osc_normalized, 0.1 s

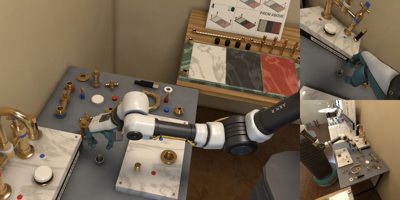R 536 -373 95, -1 1 -100, 94 -34 -1, 33, tips 15 22 125, 23 71 125, 6 70 126, -10 40 66, -21 39 59. Base. Camera 504 299 938, -12 -72 -69, -99 9 8

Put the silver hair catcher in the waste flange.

[0.006, 0.000, 0.001, 0.000, 0.000, 0.000, 0.31, 0.000, 0.000, 0.000, 0.000, 0.000, 0.000, 0.000, 0.000, 0.000, 0.000, 0.000, 0.000, 0.000, 0.000, 0.000, 0.000, 0.000, 0.000]
